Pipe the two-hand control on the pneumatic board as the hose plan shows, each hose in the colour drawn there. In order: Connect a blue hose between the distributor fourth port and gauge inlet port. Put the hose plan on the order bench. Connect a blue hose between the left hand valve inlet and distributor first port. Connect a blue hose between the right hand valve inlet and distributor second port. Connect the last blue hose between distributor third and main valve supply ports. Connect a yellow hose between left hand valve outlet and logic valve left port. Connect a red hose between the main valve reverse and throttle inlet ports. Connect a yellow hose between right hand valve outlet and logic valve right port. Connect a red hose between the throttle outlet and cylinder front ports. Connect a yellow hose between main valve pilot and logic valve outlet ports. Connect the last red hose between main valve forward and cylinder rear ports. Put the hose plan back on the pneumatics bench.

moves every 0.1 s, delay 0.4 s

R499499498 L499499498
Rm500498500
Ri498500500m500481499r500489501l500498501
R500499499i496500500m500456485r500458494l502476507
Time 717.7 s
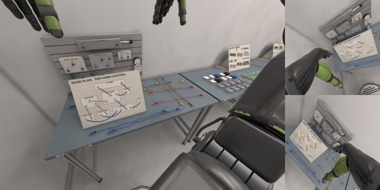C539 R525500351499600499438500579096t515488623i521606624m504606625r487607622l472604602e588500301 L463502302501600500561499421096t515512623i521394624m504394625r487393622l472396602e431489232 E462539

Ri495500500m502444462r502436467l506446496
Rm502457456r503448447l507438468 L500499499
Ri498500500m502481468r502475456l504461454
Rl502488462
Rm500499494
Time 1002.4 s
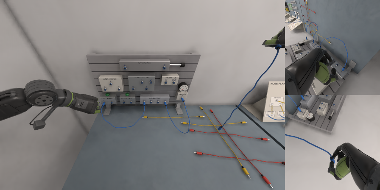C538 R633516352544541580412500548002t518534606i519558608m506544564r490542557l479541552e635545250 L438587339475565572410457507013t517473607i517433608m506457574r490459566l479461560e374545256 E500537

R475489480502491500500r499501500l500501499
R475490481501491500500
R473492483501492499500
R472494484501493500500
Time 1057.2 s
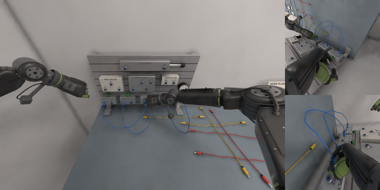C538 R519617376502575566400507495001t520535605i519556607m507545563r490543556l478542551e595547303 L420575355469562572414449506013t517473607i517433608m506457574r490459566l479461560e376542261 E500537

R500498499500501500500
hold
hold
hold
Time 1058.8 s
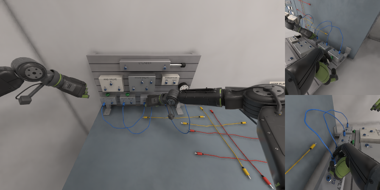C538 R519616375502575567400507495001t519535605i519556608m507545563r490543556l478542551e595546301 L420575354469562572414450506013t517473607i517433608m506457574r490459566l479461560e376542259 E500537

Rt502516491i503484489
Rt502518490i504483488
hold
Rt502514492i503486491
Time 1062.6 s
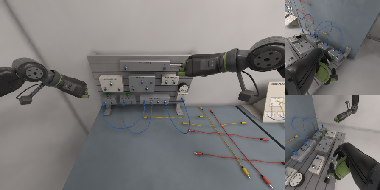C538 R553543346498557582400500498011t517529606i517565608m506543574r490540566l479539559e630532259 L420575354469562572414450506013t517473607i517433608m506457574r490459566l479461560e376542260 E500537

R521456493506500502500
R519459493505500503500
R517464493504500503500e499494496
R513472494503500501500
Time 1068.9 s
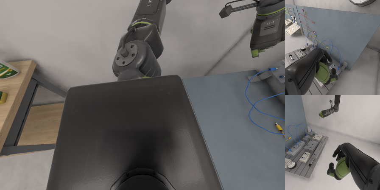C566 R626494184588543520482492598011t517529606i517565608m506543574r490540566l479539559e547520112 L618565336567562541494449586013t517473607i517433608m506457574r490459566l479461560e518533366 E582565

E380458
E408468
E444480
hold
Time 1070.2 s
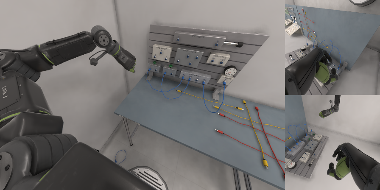C546 R614500302533543584408492539011t517529606i517565608m506543574r490540566l479539559e629526196 L483572380503562579425449543013t517473607i517433608m506457574r490459566l479461560e403539314 E526546

L483517502496488495500
L482519502496487494500
L482520502496486494500
L482520502496486494500
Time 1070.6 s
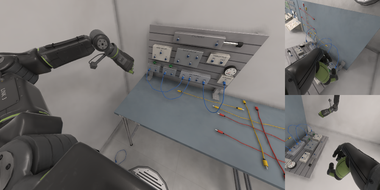C546 R614500302533543584408492539011t517529606i517565608m506543574r490540566l479539559e629526196 L480575381500563577421453538013t517473607i517433608m506457574r490459566l479461560e401541312 E526546

L482519503496487494500
L481519503496487494500
L481520503496486494500
L482520503496486494500
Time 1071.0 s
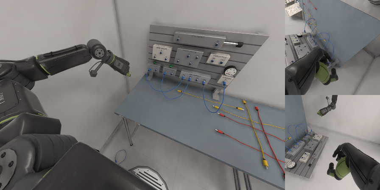C546 R614500302533543584408492539011t517529606i517565608m506543574r490540566l479539559e629526196 L472584382489569572410463522013t517473607i517433608m506457574r490459566l479461560e397545309 E526546

L482520502496487494500
L481519502496487494500
L481519503496486494500
L481520502496486494500
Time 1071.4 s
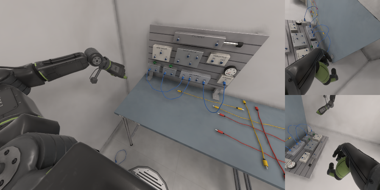C546 R614500302533543584408492539011t517529606i517565608m506543574r490540566l479539559e629526196 L464594384482575564404472505013t517473607i517433608m506457574r490459566l479461560e394548305 E526546

L480524497496487494500
L478527492496487494500
L478528489497487494500
L478529487497486494500
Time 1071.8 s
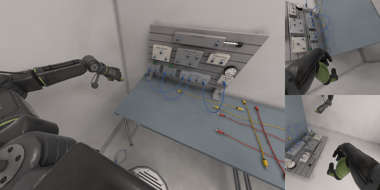C546 R614500302533543584408492539011t517529606i517565608m506543574r490540566l479539559e630526196 L456601385477579556403480490013t517473607i517433608m506457574r490459566l479461560e392550302 E526546

L478530487497486494500
L478529489497487493500
L478529489497487493500
L477529488497487494500
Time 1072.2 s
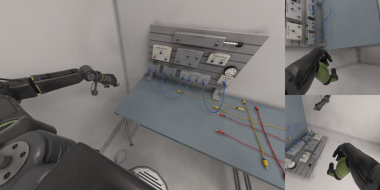C546 R614500302533543584408492539011t517529606i517565608m506543574r490540566l479539559e630526196 L446615381474585546406488469013t517473607i517433608m506457574r490459566l479461560e389553297 E526546

L477529487497487494500
L479527489497487494500
L487517493498492496500
L496505497499497499500
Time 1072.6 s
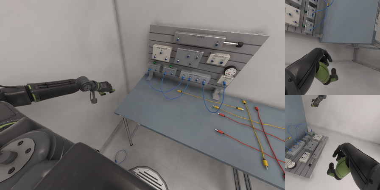C546 R614500302533543584408492539011t517529606i517565608m506543574r490540566l479539559e630526197 L436628377475590536413495451013t517473607i517433608m506457574r490459566l479461560e386554292 E526546

hold
hold
hold
hold
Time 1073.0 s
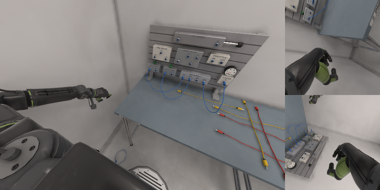C546 R614500302533543584408492539011t517529606i517565608m506543574r490540566l479539559e630526197 L429638373477593529421499439013t517473607i517433608m506457574r490459566l479461560e385554290 E526546

hold
L500498500
hold
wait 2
L492514490499495499500
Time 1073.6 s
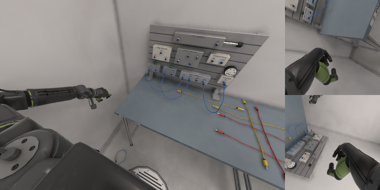C546 R614500302533543584408492539011t517529606i517565608m506543574r490540566l479539559e630526197 L429638373476593529421499439013t517473607i517433608m506457574r490459566l479461560e385554290 E526546

L484529481499491497500
L482535476499489497500
L484534476499490498500
L486533477499490499500
L488531478499490499500
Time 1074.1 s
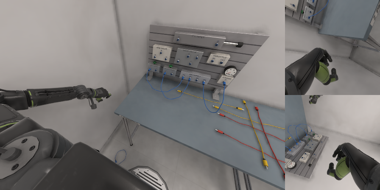C546 R614500302533543584408492539011t517529606i517565608m506543574r490540566l479539559e630526197 L428640372476593528423499436013t517473607i517433608m506457574r490459566l479461560e385555290 E526546

L488530478499490499500
L486532477499490498500
L487534474499490498500
L489535471499489498500e513512519
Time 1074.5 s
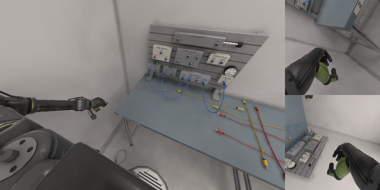C546 R614500302533543584408492539011t517529606i517565608m506543574r490540566l479539559e630526197 L421655362475594522433499426013t517473607i517433608m506457574r490459566l479461560e385556290 E526546

L492535468499488499500e512519515
L494535465500487499500e512524512
L495534464500486500500e512528509
L496534462500486500500e510531504
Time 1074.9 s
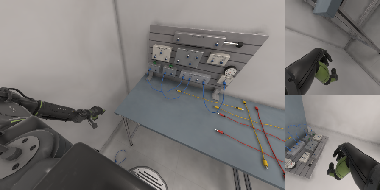C546 R614500302533543584408492539011t517529606i517565608m506543574r490540566l479539559e630526197 L415670352474595517445499417013t517473607i517433608m506457574r490459566l479461560e388557297 E526546

L496534463500487500500e509534499
L495534462500487500500
L494534461499487501500
L495534462499487501500
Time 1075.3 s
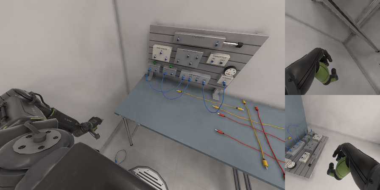C546 R614500302533543584408492539011t517529606i517565608m506543574r490540566l479539559e630526197 L412685337473596511461500408013t517473607i517433608m506457574r490459566l479461560e394567302 E526546

L495532464500486501500
L495532464500486500500
L494532464500486500500
L494530466500487500500
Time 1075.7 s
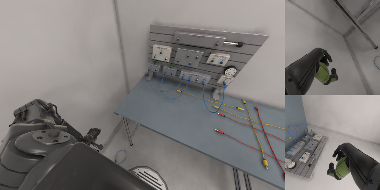C546 R614500302533543584408492539011t517529606i517565608m506543574r490540566l479539559e630526197 L410700321471596505480500402013t517473607i517433608m506457574r490459566l479461560e399582302 E526546

L495526470500489501500
L497519478500491501500
L498512486500494500500
L499505494
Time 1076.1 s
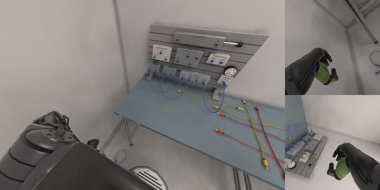C546 R614500302533543584408492539011t517529606i517565608m506543574r490540566l479539559e630526197 L407714306471596499501499400013t517473607i517433608m506457574r490459566l479461560e405597297 E526546

L500501498
hold
hold
hold
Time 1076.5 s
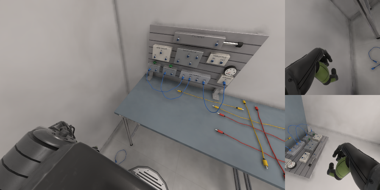C546 R614500302533543584408492539011t517529606i517565608m506543574r490540566l479539559e630526197 L406723296471596496513500401013t517473607i517433608m506457574r490459566l479461560e410606292 E526546

hold
L499500500
hold
L500500500
L500500500
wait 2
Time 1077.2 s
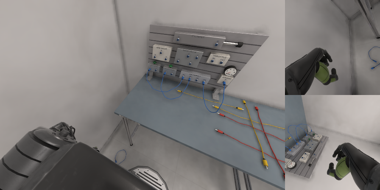C546 R614500302533543584408492539011t517529606i517565608m506543574r490540566l479539559e630526197 L406724295471596495514500401013t517473607i517433608m506457574r490459566l479461560e410606291 E526546

R500500500 L500500500
R500502500 L500503500
R500506499e500507500 L500506500e502507502
R500510499e500511500 L500509499e501510503
R500513499e500514500 L500512500e499513502
R499514500e500516501 L499515500e499516501
R499518500e500519501 L500519500e499519500
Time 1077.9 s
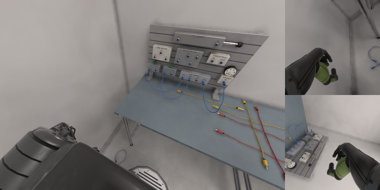C546 R614500302533543584408492539011t517529606i517565608m506543574r490540566l479539559e630526197 L406724295471596495514500401013t517473607i517433608m506457574r490459566l479461560e410607291 E526546

R500521500e500522500 L501521500e500522499
R500524500e501524498 L500524500e502524499
R500526500e501525498 L500526500e503525498
R500525500e501524498 L500524500e502524498
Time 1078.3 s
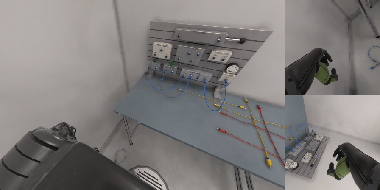C546 R614500302533543584408492539011t517529606i517565608m506543574r490540566l479539559e630526197 L405724295471596495514500401013t517473607i517433608m506457574r490459566l479461560e411607291 E526546

R500521500e500521499 L500520500e500521500
R500519500e500520500 L500519500e499520501
R500519500e500521501 L500520500e499520501
R500522500e500522500 L500522500e500522500
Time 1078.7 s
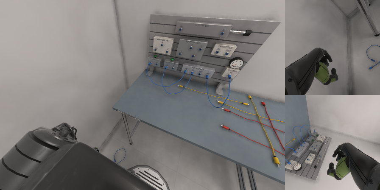C546 R614501302533543584408492539011t517529606i517565608m506543574r490540566l479539559e630528197 L406725295471596495514499401013t517473607i517433608m506457574r490459566l479461560e411609291 E526546

R500522500e500522500 L500522500e501522500
R500520500e500521500 L500520500e500521500
R500521500e500521500 L500520500e500521500
R500520501e500521500 L500520500e499521500
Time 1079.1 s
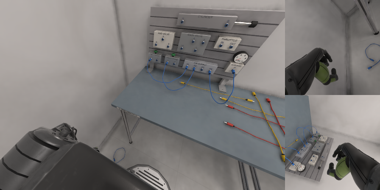C546 R614502302533543584408492539011t517529606i517565608m506543574r490540566l479539559e630528197 L406725295471596495514500401013t517473607i517433608m506457574r490459566l479461560e411609291 E526546

R500521501e500521500 L500522500e500522500
R500520501e500521500 L500521500e500521500
R500520500e500521500 L500520500e499520500
R500521500e500522500 L500520500e500521500
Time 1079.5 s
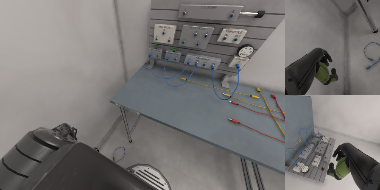C546 R614502302533543584408492539011t517529606i517565608m506543574r490540566l479539559e630527196 L406726296471596495514500401013t517473607i517433608m506457574r490459566l479461560e412608291 E526546

R500521500e500522500 L500521500e500521500
R501520501e500521500 L500520501e500521501
R501521501e500521500 L500521501e500521500
R500521501e500521500 L500521500e500521500
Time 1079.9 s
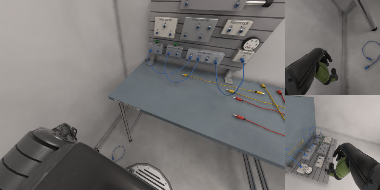C546 R614502302533543584408492539011t517529606i517565608m506543574r490540566l479539559e630527197 L406726295471596495514500401013t517473607i517433608m506457574r490459566l479461560e412608291 E526546

R500522501e500522500 L500522500e500522500
R500521501e500522500 L500520500e499521501
R500522501e500522500 L500521500e500521500
R500520501e500521500 L500520500e500520500
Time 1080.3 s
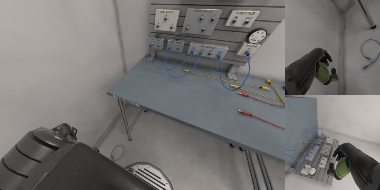C546 R614502302533543584408492539011t517529606i517565608m506543574r490540566l479539559e630527197 L406726296471596495514500401013t517473607i517433608m506457574r490459566l479461560e412608291 E526546

R501521501e500521499 L500521500e500521500
R501522500e500522500 L500521501e500522500
R500522500e500522500 L500521500e500522500
R500521501e500522500 L500521500e500521500
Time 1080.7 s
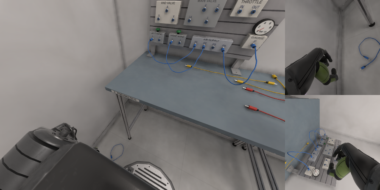C546 R614502302533543584408492539011t517529606i517565608m506543574r490540566l479539559e630527197 L406726296471596495514500401013t517473607i517433608m506457574r490459566l479461560e412608291 E526546

R500520501e500521500 L501521500e500521500
R501520501e500520500 L501520500e499520500
R501521501e500521500 L500520500e500521500
R500521501e500521500 L499521500e500521500
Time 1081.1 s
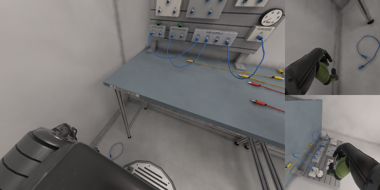C546 R614502302533543584408492539011t517529606i517565608m506543574r490540566l479539559e630527197 L406726296471596495514500401013t517473607i517433608m506457574r490459566l479461560e412608291 E526546

R500522501e500522500 L500522501e500522500
R500522501e500522500 L501521500e500522500
R501521501e500522500 L500520500e500521500
R501520501e500520500 L500520500e500520500
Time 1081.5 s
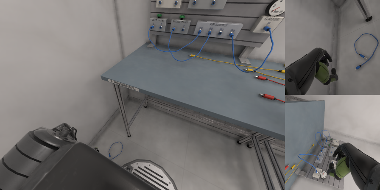C546 R614502302533543584408492539011t517529606i517565608m506543574r490540566l479539559e630528197 L406726295471596495514500401013t517473607i517433608m506457574r490459566l479461560e412609291 E526546

R501519501e500520500 L500519500e499520501
R500517501e499519501 L500517500e498518502
R500514501e499517502 L500514501e496515503
R500511501e499512501 L500510501e498511502
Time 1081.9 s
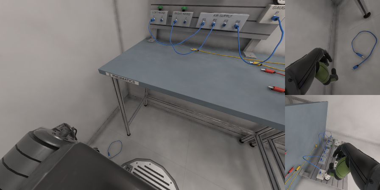C546 R614502302533543584408492539011t517529606i517565608m506543574r490540566l479539559e630527197 L406726296471596495514500401013t517473607i517433608m506457574r490459566l479461560e412608291 E526546

R500507501 L500507500
R501504501e500504500 L500504500e501504500
hold
hold
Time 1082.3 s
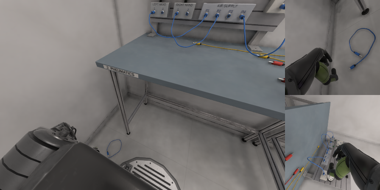C546 R614500302533543584408492539011t517529606i517565608m506543574r490540566l479539559e630526197 L406724296471596495514500401013t517473607i517433608m506457574r490459566l479461560e411607292 E526546

hold
hold
hold
R500503501 L500502500
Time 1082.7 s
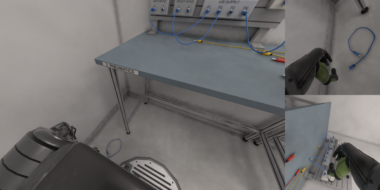C546 R614500302533543584408492539011t517529606i517565608m506543574r490540566l479539559e630526197 L406724296471596495514500401013t517473607i517433608m506457574r490459566l479461560e411607292 E526546

R500509501e500509500 L500509500e500509499
R501518501e500518500 L500517500e500517500
R501524501e500523500 L500523500e501523499
R500525501e501523499 L500524501e502524498
R500523502e500522499 L500523500e502523498
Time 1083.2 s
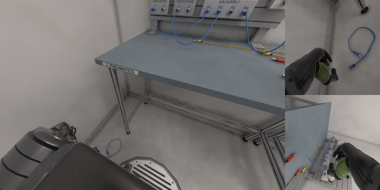C546 R614500302533543584408492539011t517529606i517565608m506543574r490540566l479539559e630526197 L406724296471596495514500401013t517473607i517433608m506457574r490459566l479461560e411607292 E526546

R501518502e500519501 L500518500e499519501
R500510501e499513502 L500510500e496512503
hold
hold
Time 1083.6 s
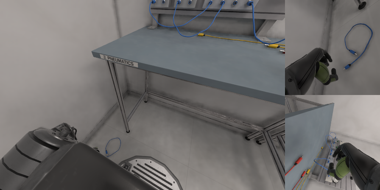C546 R614502302533543584408492539011t517529606i517565608m506543574r490540566l479539559e630526197 L406725296471596495514500401013t517473607i517433608m506457574r490459566l479461560e411607291 E526546

hold
hold
R501501501 L500501500
L500505500
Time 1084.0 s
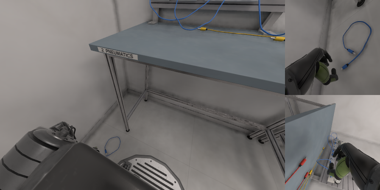C546 R614500302533543584408492539011t517529606i517565608m506543574r490540566l479539559e630526197 L406723296471596495514500401013t517473607i517433608m506457574r490459566l479461560e410606292 E526546

L500509499
L500514499
L500518500
L500522500
L500523500
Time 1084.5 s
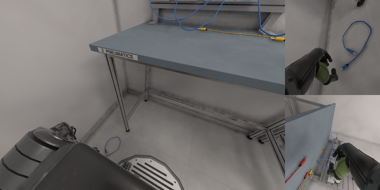C546 R614500302533543584408492539011t517529606i517565608m506543574r490540566l479539559e630526197 L406724296471596496514500401013t517473607i517433608m506457574r490459566l479461560e411607292 E526546

L500522499499499501500
L500519500
L500514500500500500500
L500509500
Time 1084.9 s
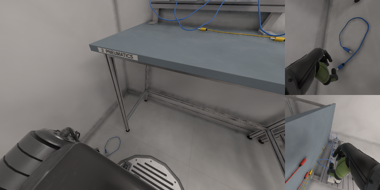C546 R614500302533543584408492539011t517529606i517565608m506543574r490540566l479539559e630526197 L406732296471596495514500401013t517473607i517433608m506457574r490459566l479461560e416613287 E526546

hold
L501501500
hold
hold
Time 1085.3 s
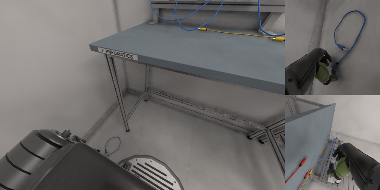C546 R614500302533543584408492539011t517529606i517565608m506543574r490540566l479539559e630526197 L406741296471596495515499401013t517473607i517433608m506457574r490459566l479461560e423620281 E526546

L499500500
L499501500
L499503500
L500503500
